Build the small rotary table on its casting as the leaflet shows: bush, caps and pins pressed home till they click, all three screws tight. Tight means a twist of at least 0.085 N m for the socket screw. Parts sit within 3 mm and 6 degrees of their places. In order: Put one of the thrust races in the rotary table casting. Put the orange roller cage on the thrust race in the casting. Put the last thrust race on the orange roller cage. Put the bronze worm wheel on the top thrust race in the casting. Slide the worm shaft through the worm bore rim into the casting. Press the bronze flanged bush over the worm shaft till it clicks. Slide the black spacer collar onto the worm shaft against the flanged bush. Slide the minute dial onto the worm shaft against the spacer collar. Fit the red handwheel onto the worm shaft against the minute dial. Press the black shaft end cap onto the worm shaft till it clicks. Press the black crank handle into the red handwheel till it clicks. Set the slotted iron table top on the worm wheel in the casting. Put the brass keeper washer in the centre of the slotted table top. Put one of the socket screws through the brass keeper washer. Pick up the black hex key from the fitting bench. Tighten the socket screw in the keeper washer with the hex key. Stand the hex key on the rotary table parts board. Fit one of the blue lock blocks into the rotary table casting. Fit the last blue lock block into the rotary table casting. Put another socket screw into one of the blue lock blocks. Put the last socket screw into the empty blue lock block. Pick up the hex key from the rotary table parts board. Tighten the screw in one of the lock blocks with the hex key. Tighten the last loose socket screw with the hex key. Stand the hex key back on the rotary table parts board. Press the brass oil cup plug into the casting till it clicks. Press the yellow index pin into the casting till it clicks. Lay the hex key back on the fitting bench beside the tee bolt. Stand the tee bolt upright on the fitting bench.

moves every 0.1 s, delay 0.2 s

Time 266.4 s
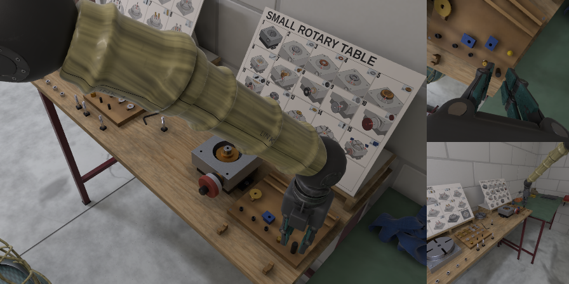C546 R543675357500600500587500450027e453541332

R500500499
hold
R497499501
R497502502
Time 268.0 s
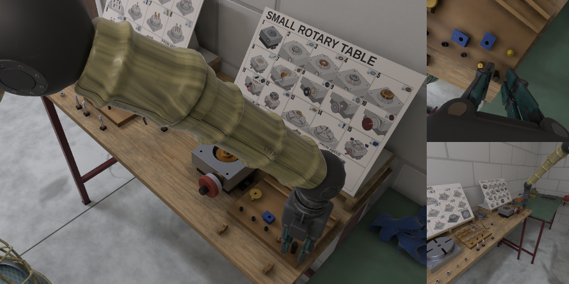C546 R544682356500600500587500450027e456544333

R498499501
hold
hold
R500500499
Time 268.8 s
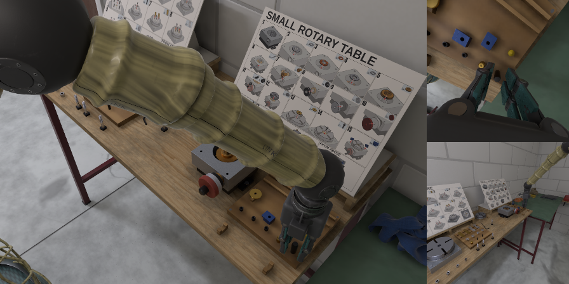C546 R543682356500600500587500450027e456544332

hold
hold
R498499501e501501497
R498499501
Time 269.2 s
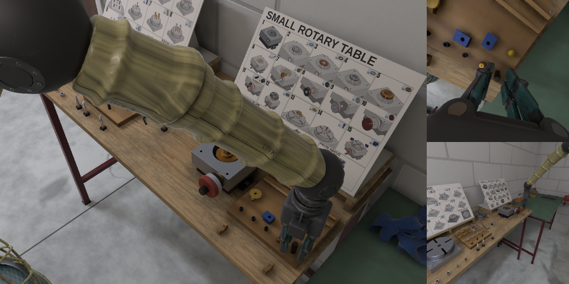C546 R543681356500600500587500450027e455544333

hold
hold
hold
R499498501500500500474
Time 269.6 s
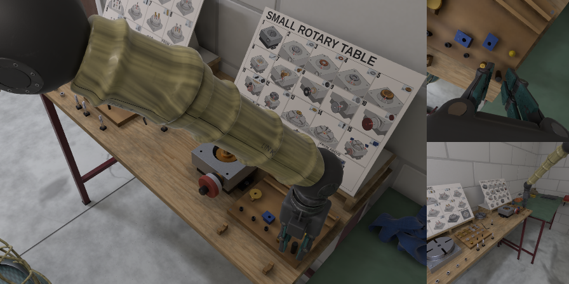C546 R543681356500600500587500450027e456544332

hold
hold
hold
hold
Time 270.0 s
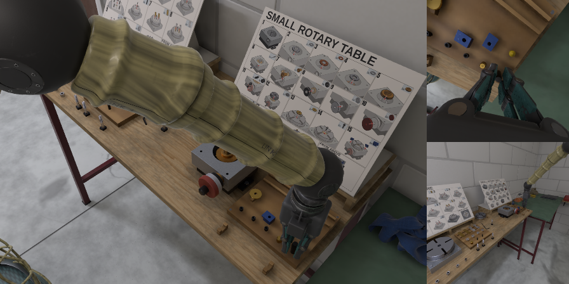C546 R543681356500600500587500450009e455544332

hold
R499497500
R499496500
R499494500
R499493500
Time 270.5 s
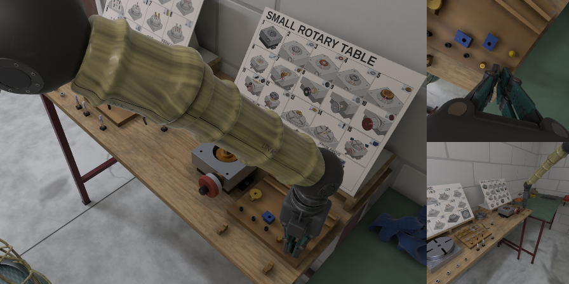C546 R543681356500600500587500450008e455544332

R498492500
R498491499
R499490500
R500490502
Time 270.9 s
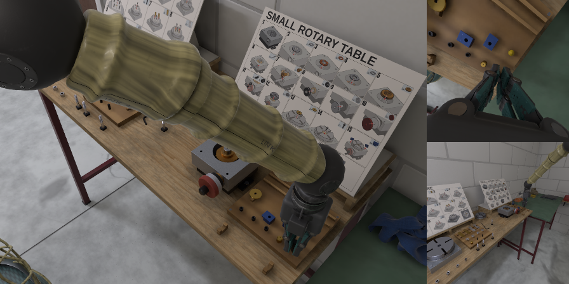C546 R543679356500600500587500450007e454542332

R500493502
hold
hold
hold
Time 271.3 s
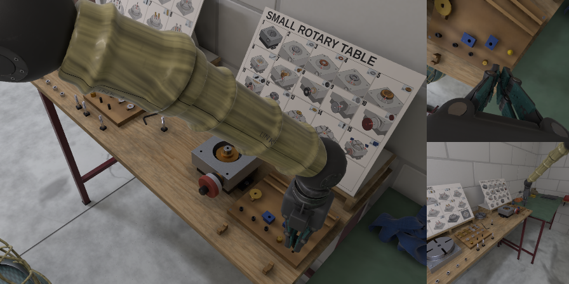C546 R543675356500600500587500450007e453540332

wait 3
R499499500
hold
hold
R498493501e497497498
R496485502
R489477506501500499500
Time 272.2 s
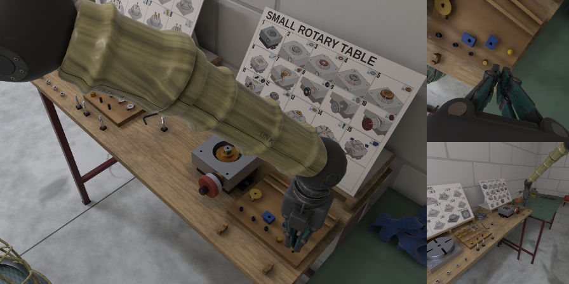C546 R543675356500600500587500450007e453540332

R481473512502500498500e482475496
R470479518503500496500
R462488523504500495500e478473496
R458492525505500495500
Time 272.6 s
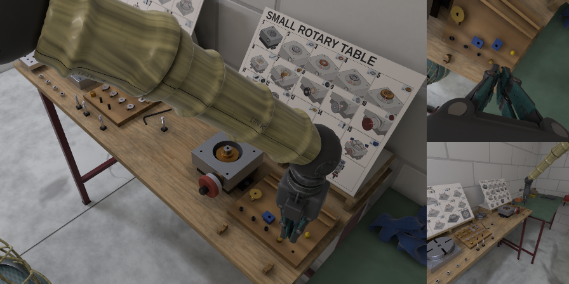C546 R539667358501600502587500450007e448533330

R458492523506500496500
R459492522506500496500
R461493521506500495500e477476508
R463496519507501494500
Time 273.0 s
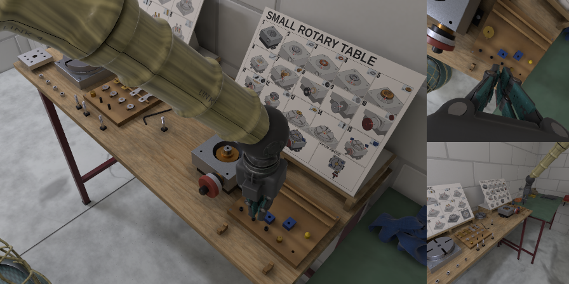C546 R521663368509599509587496450007e437520330

R464498518509501493500
R469500512511501491500
R475502507513501489500
R481505503514501489500
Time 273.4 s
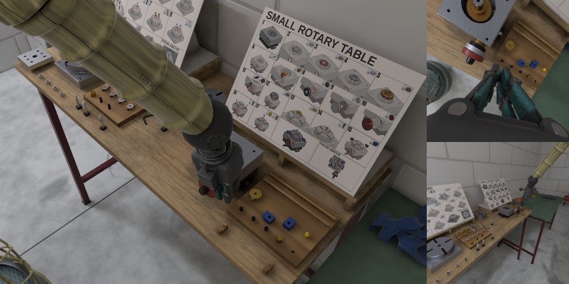C546 R505661377519596519586493449007e427511331

R486507500513502489500
R490507499511502490500e502510472
R490504500509501492500e502505489
R490503502509500493500
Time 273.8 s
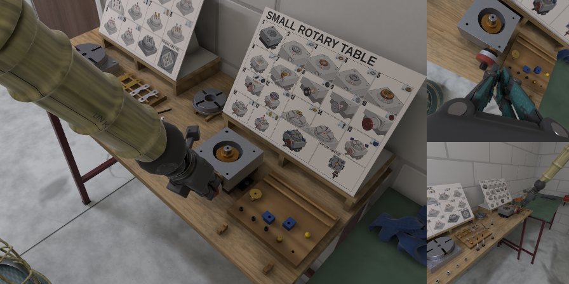C546 R496663379535586537583490445007e425513314

R489504499510501493500e503507489
R488505498512502491500
R487506498513502489500
R486506499513502488500
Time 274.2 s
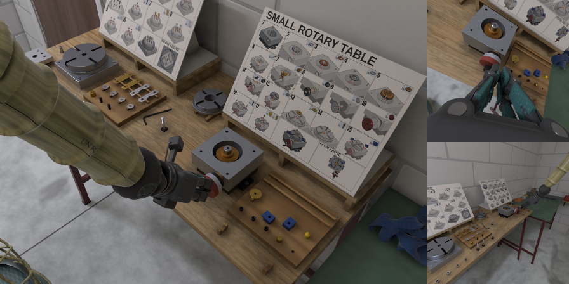C546 R492665379545576548581488442007e426515309

R485507500514502488500e518526482
R486508499514502489500e522528490
R489510499514502489500e525533492
R491512499515502489500e528540490
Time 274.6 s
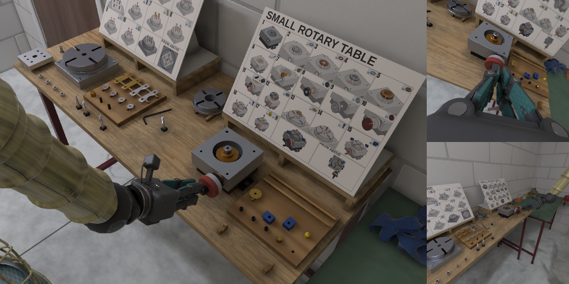C546 R486667378558556559577487437007e431524302

R493515498515501490500e530546489
R495518498515501491500e530552488
R497521499516501491500e529558487
R499522500516501492500e526563485
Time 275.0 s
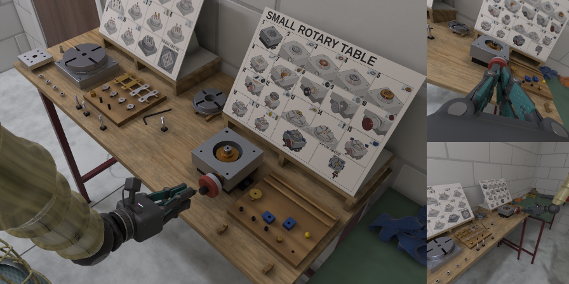C546 R482672378566533568574490433007e443540298

R502521501515501493500e519562481
R504519502513501494500
R505514504508501496500
R506506507503500498500
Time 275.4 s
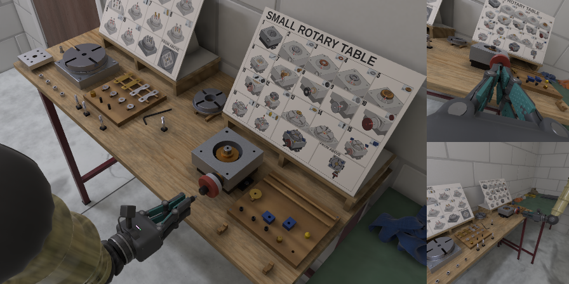C546 R482681378570508571572498430007e453565292

R506502508
R504500507
R501500504
hold
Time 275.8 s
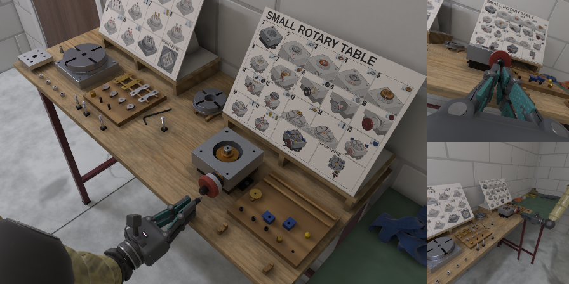C546 R485685380570500571571500430007e454577286

hold
hold
hold
hold
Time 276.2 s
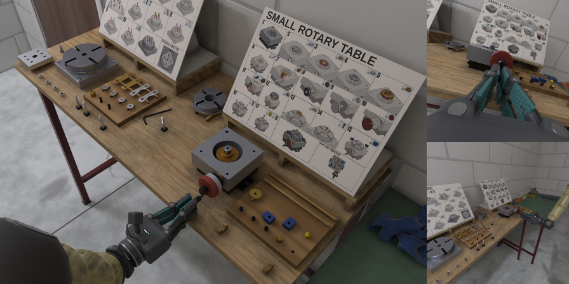C546 R485685381570500571571500430007e454578286

hold
hold
hold
R500500500
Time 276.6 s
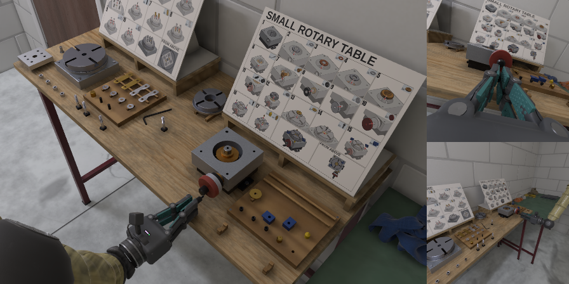C546 R485685381570500571571500430007e454578286

hold
hold
hold
hold
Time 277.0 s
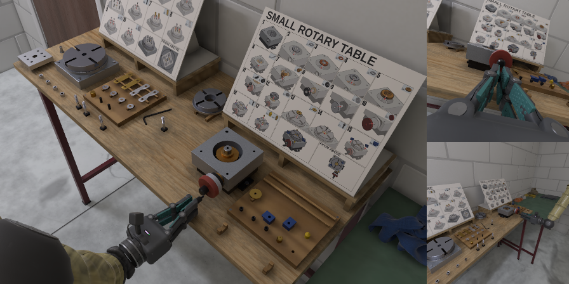C546 R485685381570500571571500430007e454578285

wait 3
R500499501
R502499502
R502498502
R502498502
hold
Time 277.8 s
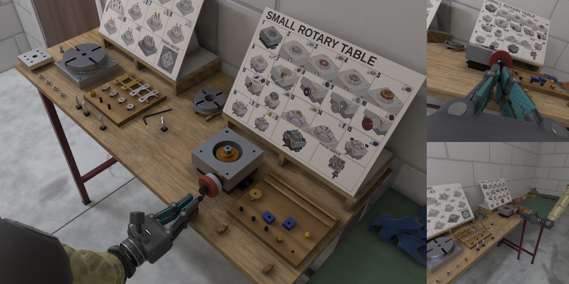C546 R486685381570500571571500430007e454578285

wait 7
R500500501
hold
R500500502
R501500502
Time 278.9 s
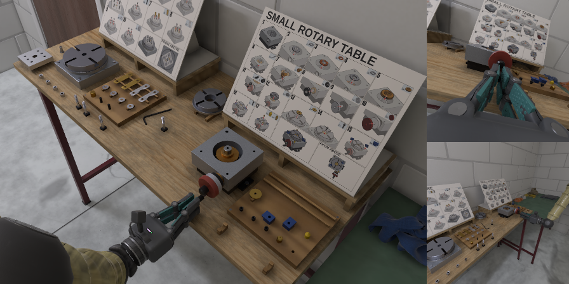C546 R486685382570500571571500430007e454578286

hold
R501499501
R501499502
hold
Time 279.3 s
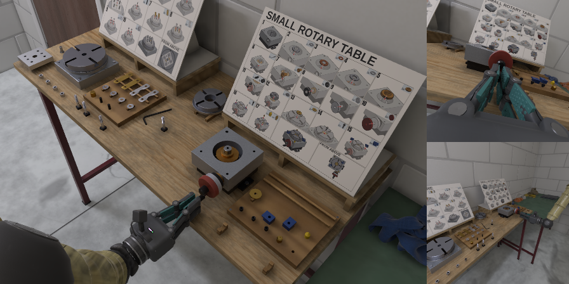C546 R487685382570500571571500430007e454578285

hold
hold
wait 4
R501499502
R502499503
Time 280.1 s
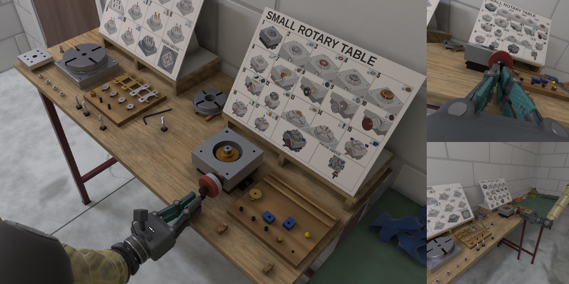C546 R487685383570501571571500430007e454578285

R502499503
R502500503
R502500503
R501499502
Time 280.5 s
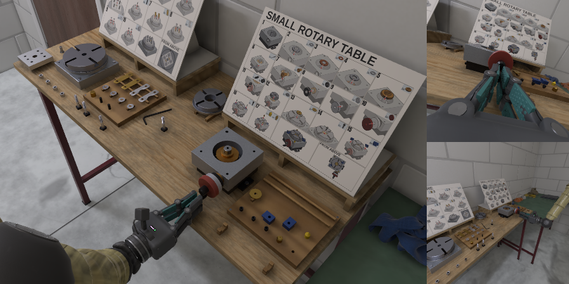C546 R488685383570501571571500430007e454579285

R502499502
R502500503
R503500504
R504499505
